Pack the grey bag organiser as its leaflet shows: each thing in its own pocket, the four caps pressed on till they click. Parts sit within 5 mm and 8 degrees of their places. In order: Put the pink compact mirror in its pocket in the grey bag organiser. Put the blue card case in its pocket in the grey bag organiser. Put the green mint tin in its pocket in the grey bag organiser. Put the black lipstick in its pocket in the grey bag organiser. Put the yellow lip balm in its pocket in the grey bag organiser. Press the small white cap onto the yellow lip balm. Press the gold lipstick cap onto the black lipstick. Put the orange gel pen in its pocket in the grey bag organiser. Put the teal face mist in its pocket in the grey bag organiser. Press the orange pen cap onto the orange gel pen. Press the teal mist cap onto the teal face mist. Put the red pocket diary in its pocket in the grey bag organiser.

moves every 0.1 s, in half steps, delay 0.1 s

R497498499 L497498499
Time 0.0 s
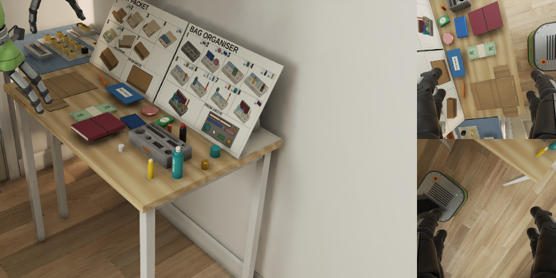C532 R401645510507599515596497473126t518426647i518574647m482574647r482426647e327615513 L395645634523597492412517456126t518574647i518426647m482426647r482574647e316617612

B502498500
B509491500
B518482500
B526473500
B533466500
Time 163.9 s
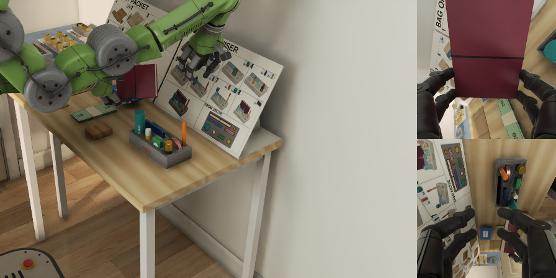C532 R502657584477594525426500433032t518476647i518524647m482524647r482476647e453622531 L448678605546541579507587451092t518554647i518446647m482446647r482554647e346662579

R508498508 L525488522532524497500
R524498520 L525490524533524497500
R527492538 L526492526533524497500
R514480557 L526492526532524497500
R482472560501500497500 L527492528532524497500
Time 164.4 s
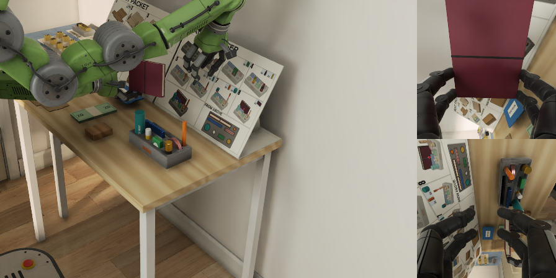C532 R506657588476594525426499433032t518476647i518524647m482524647r482476647e457620535 L456675611563517576501597477092t518554647i518446647m482446647r482554647e341665581

R445470550 L528492529532522497500
R419478535e453506512 L529498531523518499500
R409488526502498499500e442510503 L530506530
R419504519e450516500 L525508524504502498500
R444520515e466520502
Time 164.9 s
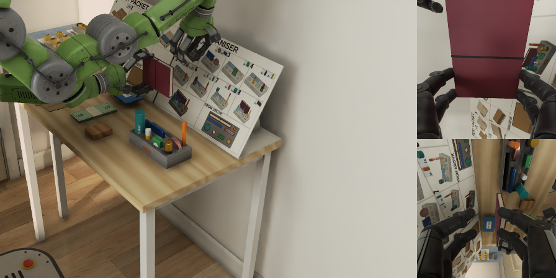C532 R493651601478594526426501433032t518476647i518524647m482524647r482476647e450619539 L465674618575501566500600499092t518554647i518446647m482446647r482554647e341667581

R470522511
R486512504
L498498501
hold
hold
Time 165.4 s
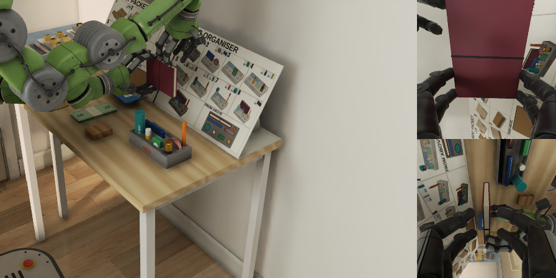C532 R485655603477594525426500432032t518476647i518524647m482524647r482476647e445623539 L467675620575500567500600500092t518554647i518446647m482446647r482554647e343668581

R496516502500502500500
R495532504
R492540508
R491534508
R490528507
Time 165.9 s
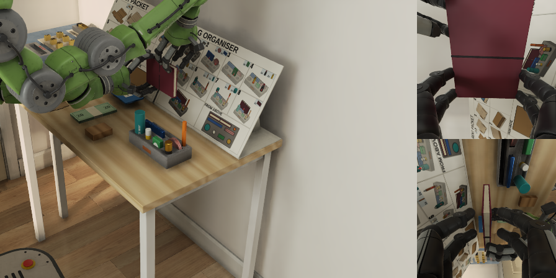C532 R484662604477594525426500433032t518476647i518524647m482524647r482476647e444627540 L467675620575500567500600500092t518554647i518446647m482446647r482554647e343668581

R493518503500502500500t500504500i500497500m500497500r500503500
R496512500t500506500i500495500m500495500r500505500
R497504499500500500500t500506500i500495500m500495500r500505500
R497502499t500506500i500495500m500495500r500506500
Rt500506500i500495500m500495500r500506500
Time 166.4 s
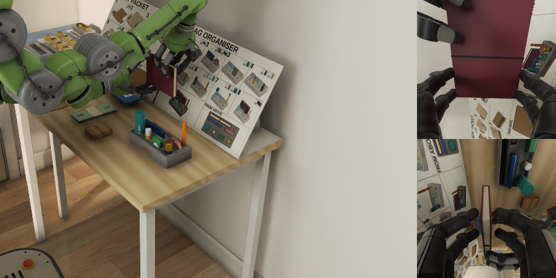C532 R483666605477594525426500433021t518482647i518519647m482520647r482481647e443631540 L467675620575500567500600500092t518554647i518446647m482446647r482554647e343668581

Rt500506500i500495500m500495500r500506500
Rt500506500i500495500m500495500r500506500
Rt500501500i500495500m500495500r500506500
Rt500505498i500494498m500494498r500506498
Rt500514493i500482491m500482491r500518491
Rt500522488i500472484m500472484r500528483
Rt500524487i500469482m500469482r500531481
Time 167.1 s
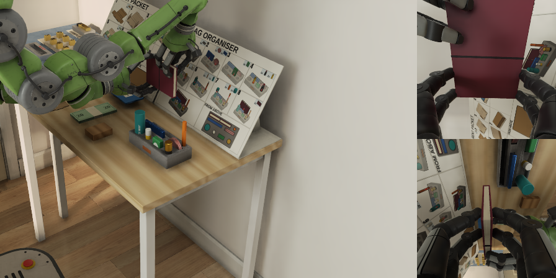C532 R483666605477594525426500433009t518488647i518514646m482514646r482488647e443631540 L467675620575500566500600500092t518554647i518446647m482446647r482554647e343668581

Rr500530482
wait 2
L497500497t500489500i500518500m500519500r500480500
Lt500501500i500500501m500500501r500500501
L497500497i500499500m500499500r500501500
Lt500501500i500499500m500499500r500501500
Lt500502500i500499500m500499500r500501500
Lt500503500i500498500m500498500r500502500
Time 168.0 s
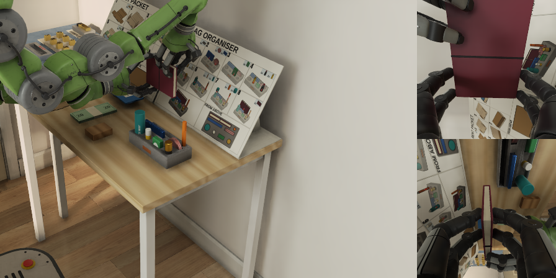C532 R483666605477594525426500433008t518489646i518514646m482513646r482489646e443631540 L466675619575500567500600500097t518556647i518444647m482444647r482556647e343668581

Lt500508500i500491500m500491500r500508500
Lt500511500i500487500m500487500r500512500
Lt500509499i500490499m500491499
Li500496499m500496499
hold
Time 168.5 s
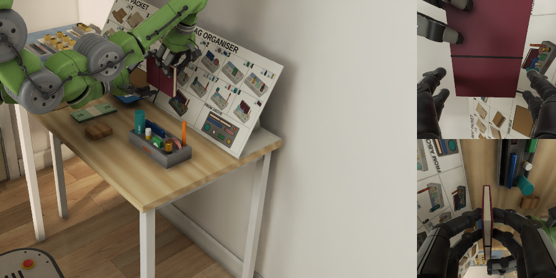C532 R483666605477594525426500433008t518489646i518514646m482513646r482489646e443631540 L466675619575500567500600500121t518568647i518431647m482432647r482569647e343668581

hold
hold
hold
L486498487
L469496478
L452488490
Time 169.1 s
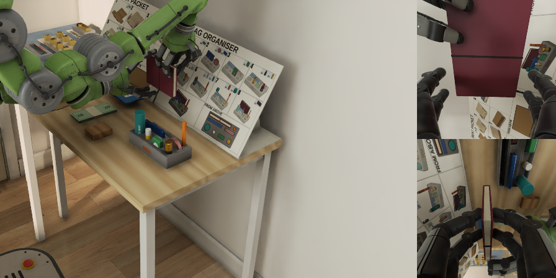C532 R483666605477594525426500433008t518489646i518514646m482513646r482489646e443631540 L466675619575500567500600500122t518569646i518431647m482431646r482569647e342668581

R498498494 L443478509
R501504478 L439474520
R507512456 L439476520500500500500
R513534434500498500500 L440474517e442488497
R514556422e496516476 L442476516e446500495
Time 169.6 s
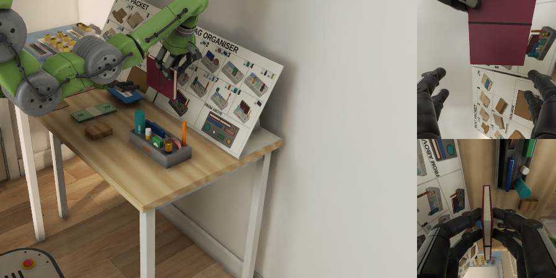C532 R484667601477594525426500433008t518489646i518514646m482513646r482489646e443632537 L452671620575501566500600499122t518569646i518431647m482431646r482569647e328665581

R514570422501498502500 L463484511
R512572427
R509564446
R506550467
R503528486
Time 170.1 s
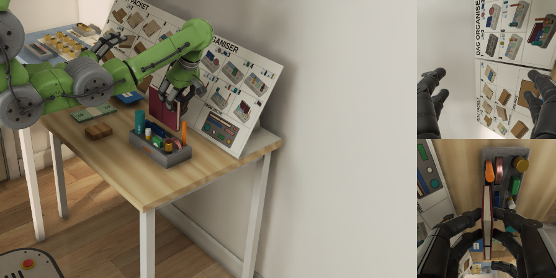C532 R488684583476594526426500432008t518489646i518514646m482513646r482489646e439641526 L444667623575501566500600499122t518569646i518431647m482431646r482569647e320664580

hold
R497498499
hold
R497498499500498500500
R499500498
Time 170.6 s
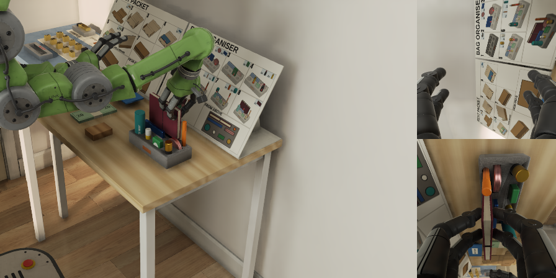C532 R488688581476594525427500432008t518489646i518514646m482513646r482489646e439643525 L444667623575501566500600499122t518569646i518431647m482431646r482569647e320664580

R499504498503500501500
R499508498503500501500 L497498499
R499510498
R499512498
R497514499
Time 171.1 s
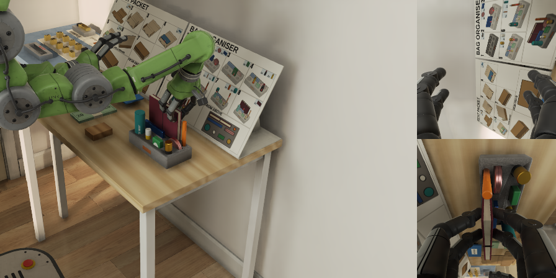C532 R488689581476593526427500431008t518489646i518514646m482513646r482489646e439644525 L444667623575501566500600499122t518569646i518431647m482431646r482569647e320664580

Re503514503
hold
hold
hold
R499512498
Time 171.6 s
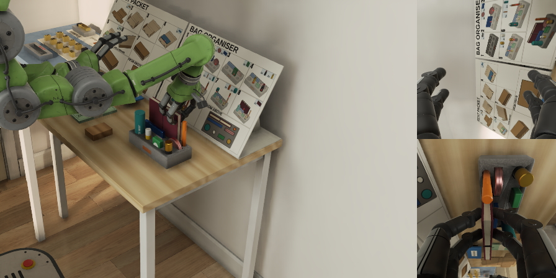C532 R488691581476593526427500431008t518489646i518514646m482513646r482489646e439646524 L444667623575501566500600499122t518569646i518431647m482431646r482569647e320664580

R499524498
R497530499
R497524499t500517492i500476488m500476488r500523488
R497516499t500506498i500491497m500491497r500508497
R499508498t500499500i500501500m500501500r500499500
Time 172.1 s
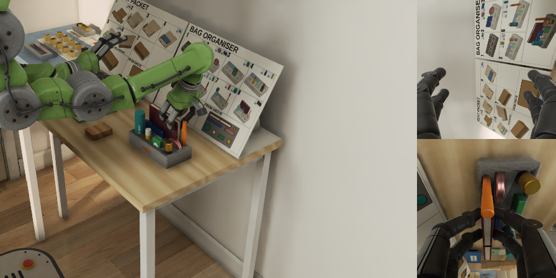C532 R488698581476593526427500431009t518489646i518514646m482513646r482488646e439649524 L444667623575501566500600499122t518569646i518431647m482431646r482569647e320664580

Rt500499500i500501500m500501500r500499500
Rt500499500i500501500m500501500r500499500
Rt500498499i500502499m500502499r500499499
Rt500494499i500505499m500505499r500495499
Rt500491500i500508500m500507500r500492500
Rt500493500i500505500m500505500
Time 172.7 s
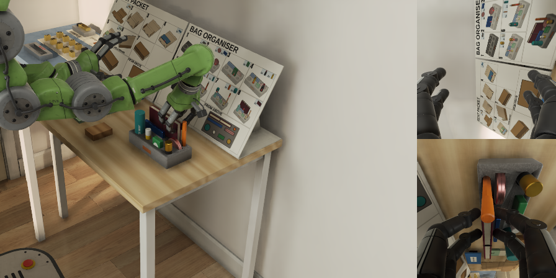C532 R488698581476593526427500431020t518483646i518519646m482518646r482484646e439649524 L444667623575501566500600499122t518569646i518431647m482431646r482569647e320664580

Rt500497500
R497498499
R497496499
hold
hold
hold
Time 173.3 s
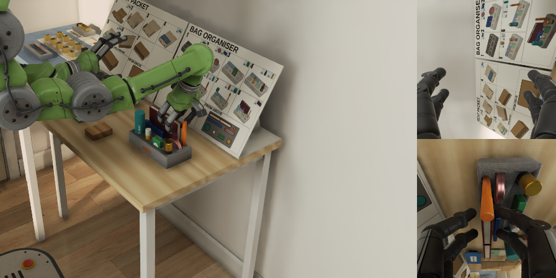C532 R488698581476593526427500431028t518478646i518523646m482522646r482478647e438649524 L444667623575501566500600499122t518569646i518431647m482431646r482569647e320664580

R500478500
R497460499t500496500i500503500m500504500r500496500
R494450496499492492500t500491500i500509500m500509500r500491500
R488452492497486484500t500486500i500514500m500514500r500486500
R484450487497480477500t500488500i500512500m500512500r500487500
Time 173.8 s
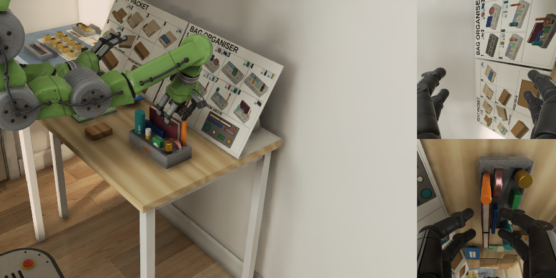C532 R488690581478594525430502429040t518472646i518528646m482528646r482472647e438646524 L444667623575501566500600499122t518569646i518431647m482431646r482569647e320664580

R480452483497478477500r500492500
R477452482499476477500
R478454483499478477500
R484460487500482480500
R491468493501486487500i500501501
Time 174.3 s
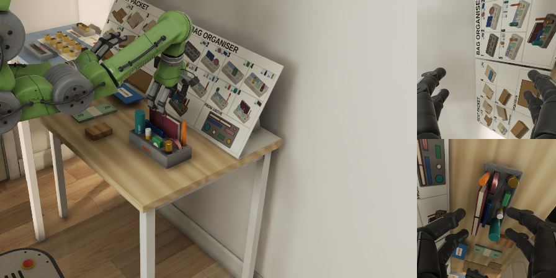C532 R483678577495598521446515417059t518462646i518537646m482537646r482463647e429643521 L444667623575501566500600499122t518569646i518431647m482431646r482569647e320664580

R497482497
hold
hold
hold
hold
